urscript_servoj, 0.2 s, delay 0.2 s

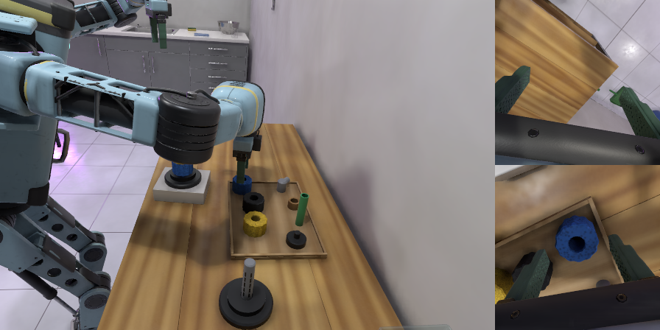R joints 99 44 -91 93 -98 83 -96, 517 -251 73, 0 0 -100, 56 83 0, 74. L joints 117 38 -65 112 -72 115 -101, 397 172 357, 0 0 -100, 0 100 0, 110. Torso joints 464. Base. Camera 174 -893 518, 42 76 -50, 89 -45 7
servoj([1.7205, 0.7736, -1.5818, 1.6309, -1.7130, 1.4414, -1.6767]) # right
rq_move(84) # right
servoj([2.0462, 0.6635, -1.1277, 1.9477, -1.2488, 2.0102, -1.7595]) # left
rq_move(0) # left
set_torso([0.464])
set_base([0.000, 0.000, 0.0000])

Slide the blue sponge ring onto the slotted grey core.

servoj([1.7131, 0.7682, -1.5835, 1.6232, -1.7191, 1.4337, -1.6760]) # right
set_base([0.000, 0.000, -0.0001])
